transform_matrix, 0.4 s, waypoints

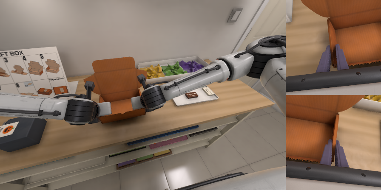R 508 -96 893, 60 0 -80, 4 -100 3, 9. L 499 121 899, 60 5 -80, 3 -100 -5, 15. Base. Camera 148 -18 1327, 69 -15 -71, -22 -98 0
right matrix: 0.797 0.038 0.603 0.508 0.045 -0.999 0.003 -0.096 0.602 0.025 -0.798 0.893; gripper: 0.009
left matrix: 0.797 0.027 0.604 0.499 -0.006 -0.999 0.052 0.121 0.604 -0.046 -0.795 0.899; gripper: 0.015
base: 0.000 0.000 0.000

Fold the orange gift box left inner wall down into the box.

right matrix: 0.798 0.040 0.602 0.509 0.053 -0.999 -0.004 -0.096 0.601 0.035 -0.799 0.892; gripper: 0.000
left matrix: 0.800 0.039 0.599 0.499 0.011 -0.999 0.051 0.125 0.600 -0.034 -0.799 0.894; gripper: 0.006
